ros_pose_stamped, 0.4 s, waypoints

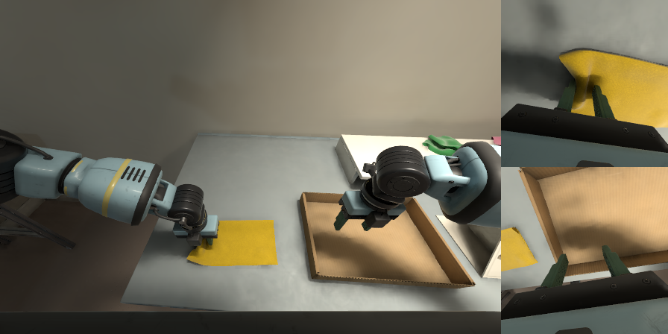R 380 -268 132, 0 0 -100, -1 -100 0, 64. L 387 146 14, 0 0 -100, 0 -100 0, 31. Base. Head 0 46. Camera 164 0 573, 70 0 -72, 0 -100 0
right_pose: {position: {x: 0.3803, y: -0.2680, z: 0.1315}, orientation: {x: -1.000, y: 0.006, z: 0.001, w: 0.001}}
right_gripper: {position: 0.0645}
left_pose: {position: {x: 0.3871, y: 0.1456, z: 0.0135}, orientation: {x: -1.000, y: 0.002, z: 0.001, w: 0.000}}
left_gripper: {position: 0.0314}
base: {forward: 0.0000, left: 0.0000, turn_left: 0.000}
head: {pan: -0.001, tilt: 0.798}

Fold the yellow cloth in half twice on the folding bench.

right_pose: {position: {x: 0.3805, y: -0.2681, z: 0.1315}, orientation: {x: -1.000, y: 0.006, z: 0.001, w: 0.001}}
left_pose: {position: {x: 0.3881, y: 0.1401, z: 0.0125}, orientation: {x: -1.000, y: 0.003, z: 0.001, w: 0.001}}
left_gripper: {position: 0.0188}
base: {forward: 0.0000, left: 0.0001, turn_left: 0.000}
